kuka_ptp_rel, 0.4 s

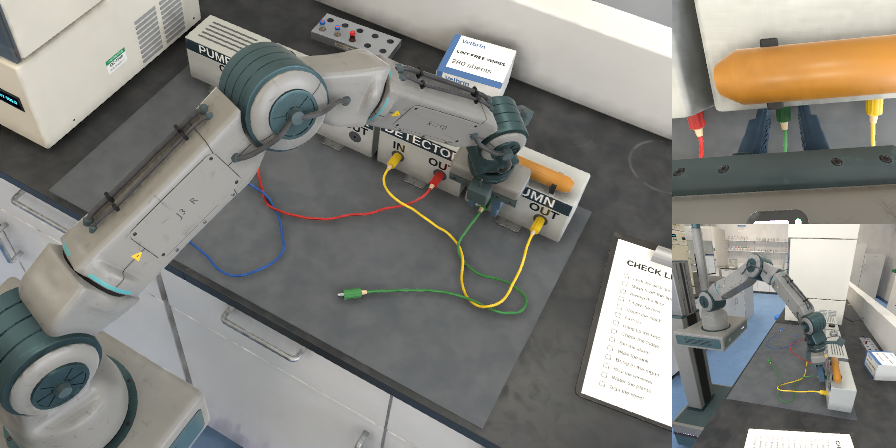R joints 18 55 -18 70 30 46 -46, 681 -299 865, 25 0 -97, 0 -100 0, 28. Torso joints 505. Base. Camera -119 -475 1804, 53 30 -79, 52 -85 3

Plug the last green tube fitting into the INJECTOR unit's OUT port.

PTP_REL {A1 0.35, A2 -2.68, A3 0.27, A4 2.33, A5 -0.57, A6 0.44, A7 -1.69}
SET_base({forward -0.4, left 0.0, turn_left -0.04})
